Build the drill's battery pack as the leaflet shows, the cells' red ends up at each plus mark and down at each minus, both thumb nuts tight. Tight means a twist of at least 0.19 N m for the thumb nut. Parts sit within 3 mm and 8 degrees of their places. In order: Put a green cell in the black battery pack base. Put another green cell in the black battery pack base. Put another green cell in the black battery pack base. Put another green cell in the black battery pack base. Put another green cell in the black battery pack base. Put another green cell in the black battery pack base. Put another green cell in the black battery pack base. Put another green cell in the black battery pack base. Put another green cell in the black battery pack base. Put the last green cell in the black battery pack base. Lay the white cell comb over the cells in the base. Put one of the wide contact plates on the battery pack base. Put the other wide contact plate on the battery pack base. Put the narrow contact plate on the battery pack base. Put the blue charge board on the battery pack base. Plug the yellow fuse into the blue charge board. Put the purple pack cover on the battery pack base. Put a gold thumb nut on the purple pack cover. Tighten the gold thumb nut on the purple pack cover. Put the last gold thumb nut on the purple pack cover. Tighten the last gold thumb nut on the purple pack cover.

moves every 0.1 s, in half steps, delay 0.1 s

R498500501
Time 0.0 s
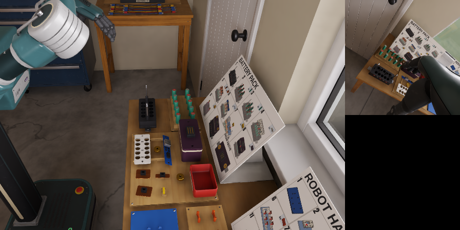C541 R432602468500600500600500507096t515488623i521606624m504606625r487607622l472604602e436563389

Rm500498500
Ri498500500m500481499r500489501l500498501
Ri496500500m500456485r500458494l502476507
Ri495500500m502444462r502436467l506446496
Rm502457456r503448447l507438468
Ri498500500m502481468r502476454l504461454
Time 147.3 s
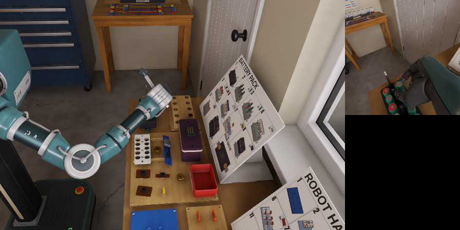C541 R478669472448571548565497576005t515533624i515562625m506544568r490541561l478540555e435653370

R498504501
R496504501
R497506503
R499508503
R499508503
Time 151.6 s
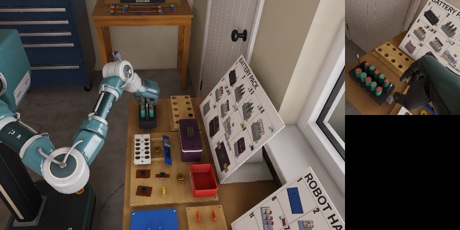C541 R475656445490597524593501536014t515526624i515567625m507544574r490540566l479539560e436635349

R489514434476522494500
R489524428477522495500
R490532431477524495500
R491538446479522495500
R493550464486514497500
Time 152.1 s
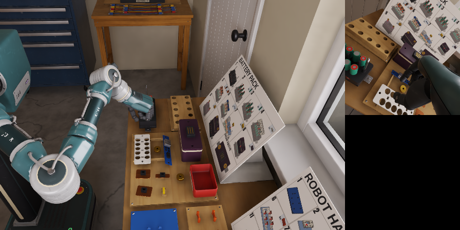C541 R473663425499600503599500512014t515526624i515567625m507544574r490540566l479539560e431634341

R494558477e480516480
R495554487498500501500
R496544495
R498530501
R499516503
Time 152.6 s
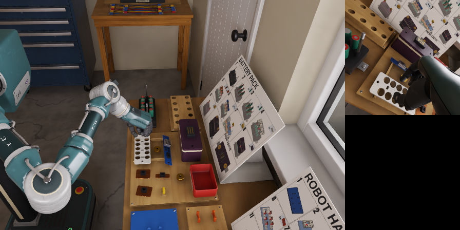C541 R472676421499600500599501510014t515526624i515567625m507544574r490540566l479539560e428638338

hold
R496500501
hold
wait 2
Rt500496501i501506501m499500504
Rt500485502i501517502m499502520
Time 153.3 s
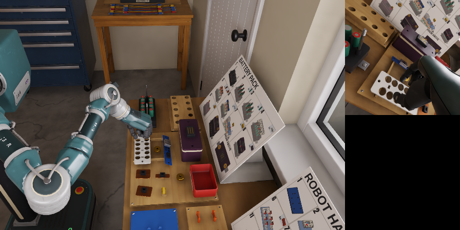C541 R472677421499600501599500510014t515526624i515567625m507544574r490540566l479539560e427639338

Rt500471501i504527501m498523542
Rt500467498i505531498m500555545
Rt500475496i506521497m501554529
Ri506512498m502541510
Rm501518501
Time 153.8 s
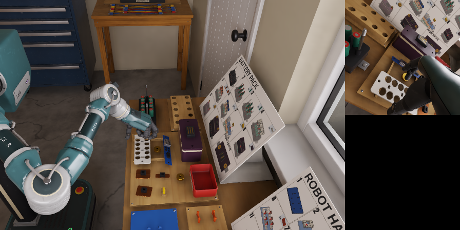C541 R472677421499600501599500510093t515491624i521603625m506594625r490540566l479539560e427639338

Rm500508500
hold
hold
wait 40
R499502503t500509502i500497501m500497500
R499506503t500514502i500492501m500492500
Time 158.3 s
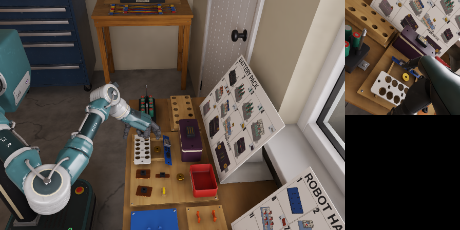C541 R472677421499600501599500510096t515489623i524603625m506606625r490540566l479539560e427639338

R499510503t500517501i500489500m500488500
R499512503t500512500m500488500
R499514503t500504500m500489500
R499516503t500502500i500500499m500495500
R499518503i500495500m500496500
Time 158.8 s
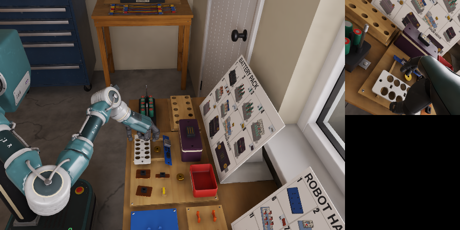C541 R472680421499600501599501510071t515505624i524592625m506589625r490540566l479539560e427640338

R497516503i500495500
R499512503
R499508503
R499506503
hold
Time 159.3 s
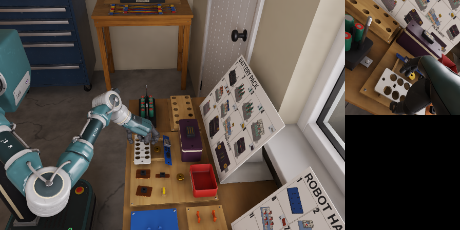C541 R472684421499600501599501510066t515506624i524587625m506588625r490540566l479539560e426642338

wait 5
R498500501
R498504501
R498508501
R498508501
R496508501
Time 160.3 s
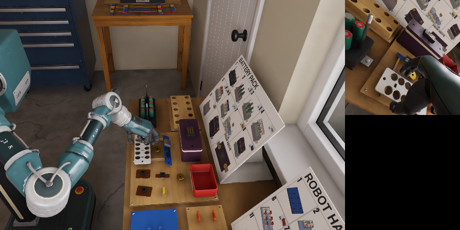C541 R473685421500600501599500510066t515506624i524587625m506588625r490540566l479539560e426643338

R497508503
R497506503
R498504501
R498502501
hold
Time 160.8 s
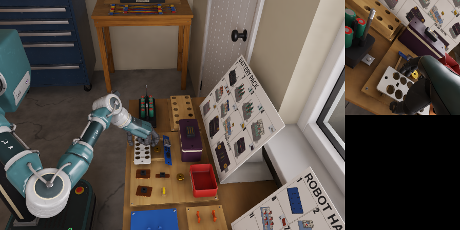C541 R472687421499600500599501510066t515506624i524587625m506588625r490540566l479539560e425643338

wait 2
Rt500505500i500494500m500495500
hold
Rm500495500
Rt500504500i500495500m500495500
Rt500499500i500499500m500495500
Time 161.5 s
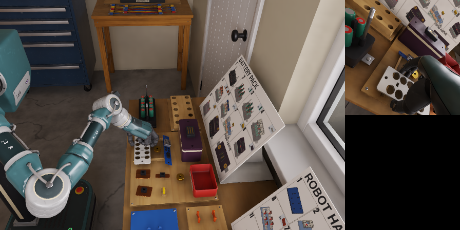C541 R472687421499600501599500510058t515510624i524582625m506583625r490540566l479539560e425643338

Rt501500500m500499500
Rt500505500i500499500m500499499r500500499l500500499
Rt501511500i500496500m500498499r500500497l500500498
Rt500514499i499494500m500496499l500500497
Rt500512499m500495499r500500497l501500497
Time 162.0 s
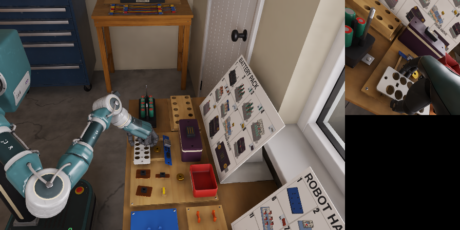C541 R472687421499600501599500510055t515511625i524581625m506582625r490540564l479539558e425643338

Ri499493499m500494499r500500497
Rm500493499r500500497l501501498
Rr500500497l500500498
Rt501512499m500494499r500500497l500500498
Ri500494500l500500498
Rr500501497l500501498
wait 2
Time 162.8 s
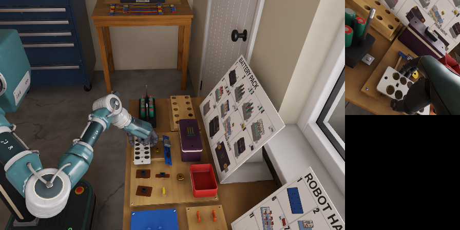C541 R472687421499600501599500510055t515511624i524581625m506581625r490541557l479540552e425643338

Rr499501499l500501499
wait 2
R498496501r500501499l500501499
R498490501
R498482501
R499476503
R499470503e508482497
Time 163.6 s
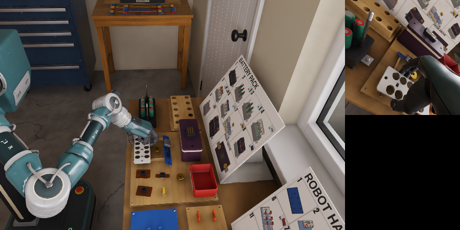C541 R472685421500600501599500510055t515511624i524581625m506581625r490542556l478542551e426643338

R498464501
R498458501
R498452501
R498446501
R498442501
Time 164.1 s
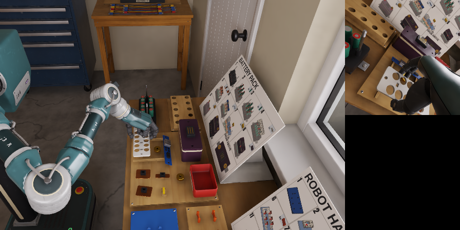C541 R472673421500600501599500510055t515511624i524581625m506581625r490542556l478542551e428637338

R498442507
R498442513
R499450526e526474525
R498462541
R498474554
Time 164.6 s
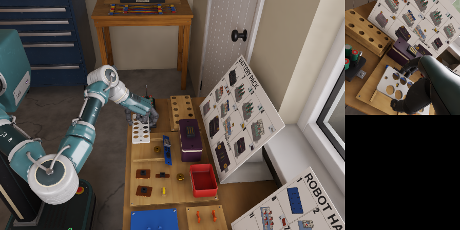C541 R472659425500600501599500510055t515511624i524581625m506581625r490542556l478542551e434631344

R500484559
R498494560
R496498561
R497498563
R499498562
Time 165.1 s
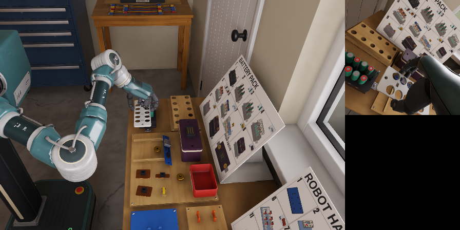C541 R473656441499600500599501510055t515511624i524581625m506581625r490542556l478542551e442631360

R498500560e516494556
R498500560
R499498562
R498500560
R498500558e510480552
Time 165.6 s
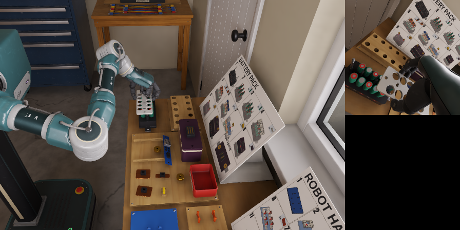C541 R473656457499600500599501510055t515511624i524581625m506581625r490542556l478542551e446630375

R497500556e510466545
R497500550
R497502544
R498502537500502500500
R500506530
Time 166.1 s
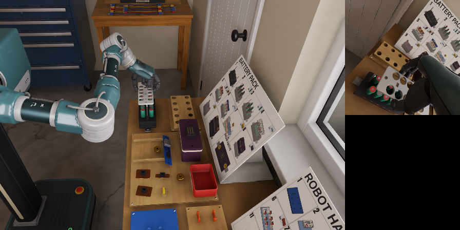C541 R473657471499600500599501510055t515511624i524581625m506581625r490542556l478542551e447625387

R500512517
R498514507
R498512501
R498510501
hold
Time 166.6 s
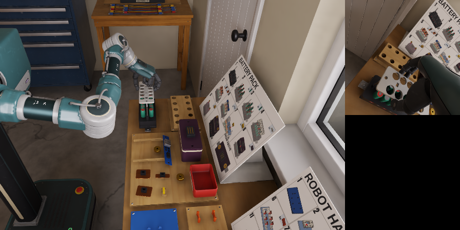C541 R473660474499600500600501509055t515511624i524581625m506581625r490542556l478542551e447627389

hold
hold
hold
R496502501499500498500
R497504503497500499500
hold
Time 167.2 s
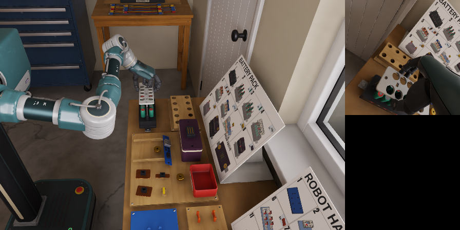C541 R473661474500600500600500510055t515511624i524581625m506581625r490542556l478542551e447627389

R498502501
R500504500
hold
R498502501
R496504501
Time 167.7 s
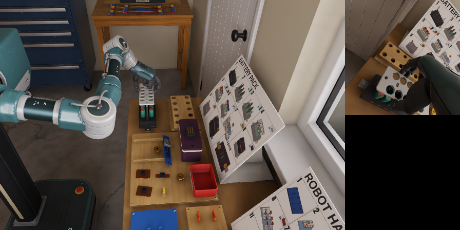C541 R473662474500600499600500510055t515511624i524581625m506581625r490542556l478542551e446628389

R499506503e501498497
R499508503
R498508501
R496510501
R499510503
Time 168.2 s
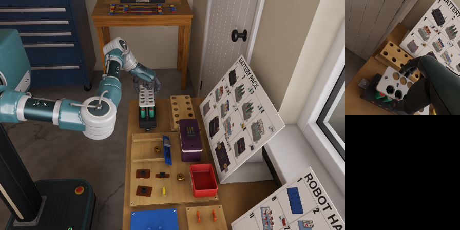C541 R473664474500600499600500510055t515511624i524581625m506581625r490542556l478542551e446628389

R499510503
R498510501
R498498501
Rm500496500r500501500
hold
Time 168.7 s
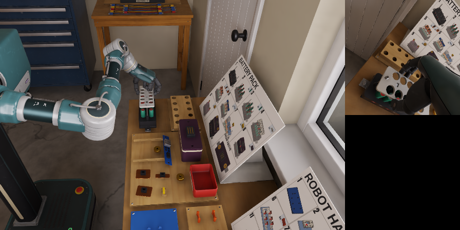C541 R473665474500600499600500510055t515511624i524580625m506581625r490542556l478542551e446628389

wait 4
R498502501
R498504501
R498506501
R498508501
R498500501
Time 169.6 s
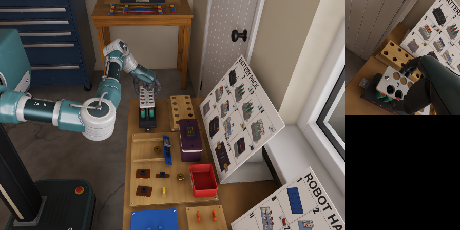C541 R473665474500600499600500510055t515511624i524581626m506581625r490543556l478542551e446629389

hold
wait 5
R497500499
R496498499
hold
hold
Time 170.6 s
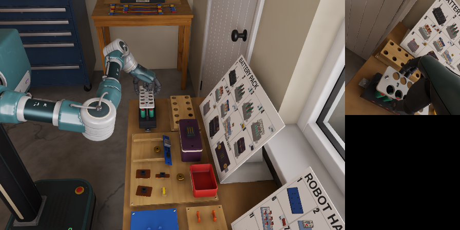C541 R473665474500600499600501509055t515511624i524581626m506581626r490543556l478542551e446629389

R498498501
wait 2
R498498501
hold
R498498501499500498500
R499500503
hold
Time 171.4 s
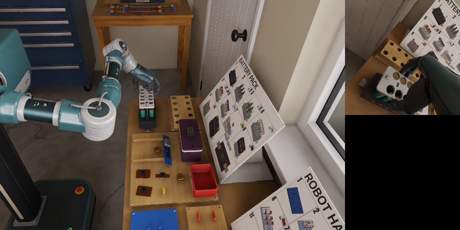C541 R473664474500600499600500510055t515511624i524581626m506581626r490543556l478542551e446629389

R498502501
R498502501
R498502501498500501500
R498502501
R498502501497500499500
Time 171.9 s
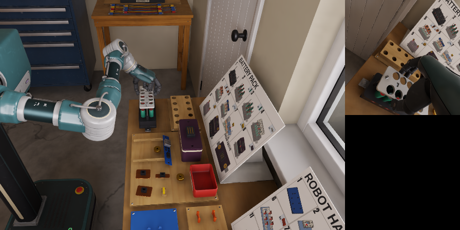C541 R473665474500600498600500510055t515511624i524581626m506581626r490543556l478542551e446629389

R498504501
R496504501
R496506501
R498508501
R498508501
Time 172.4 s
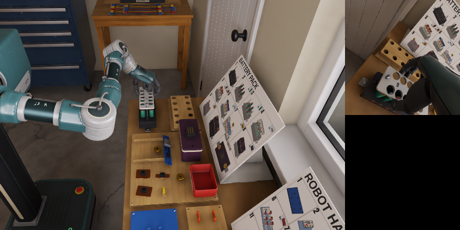C541 R473666474501600497600500510055t515511624i524581626m506581626r490543556l478542551e446629390

R498508501
R498508501
R498510501
R498508501
R498506501
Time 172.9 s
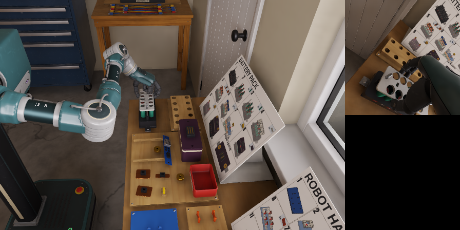C541 R473669474500600497600500510055t515511624i524581626m506581626r490543556l478542551e446631389

R498504501
hold
hold
hold
R499498503
R501500502498500501500
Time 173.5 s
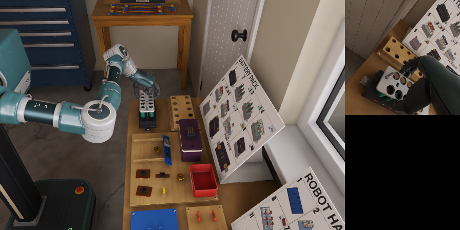C541 R473670474501600497600500510055t515511624i524581626m506581626r490543556l478542551e446631389

R499500503
R499500503497500499500
R499502503
R498504501
R498504501498500501500
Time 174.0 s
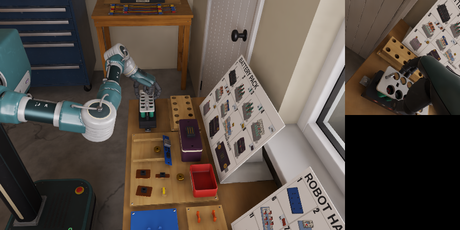C541 R473670474501600496600500510055t515511624i524581626m506581626r490543556l478542551e446631390

R498504501
R498504501
R498504501
R498504501
R498504501
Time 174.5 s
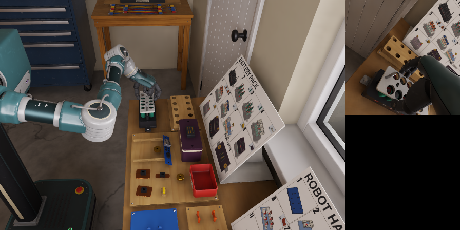C541 R473672474500600495600500510055t515511624i524581626m506581626r490543556l478542551e446632390

R498504501
hold
R498502501
R498502501
R498504501
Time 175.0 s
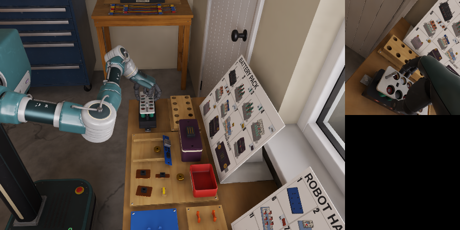C541 R473673474500600495600500510055t515511624i524581626m506581626r490543556l478542551e445632390

R498504501
R498504501
R498504501
R498504501
R498506501
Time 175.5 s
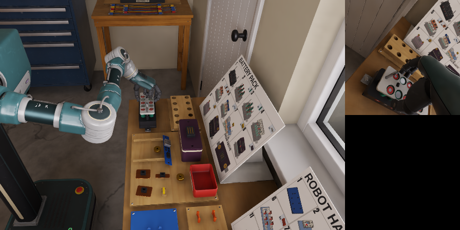C541 R473674474500600495600500510055t515511624i524581626m506581626r490543556l478542551e445633390

R498506501
R498504501
R498504501
hold
R499502503
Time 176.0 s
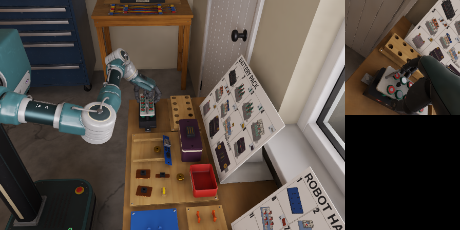C541 R473676474500600495600500510055t515511624i524581626m506581626r490543556l478542551e445634390

R499502503
R498502501
hold
R498500501
R498502501
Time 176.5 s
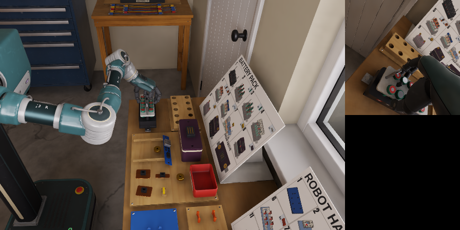C541 R473676474500600495600500510055t515511624i524581626m506581626r490543556l478542551e445634390

hold
R498502501
R498502501
hold
R498502501
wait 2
Rt500506500i500497500m500497500
Rt500501500i500500501m500500501
Rt500499500i500501500m500501500
Rt500498500i500502500m500502500
Rt500498500i500502499m500502499
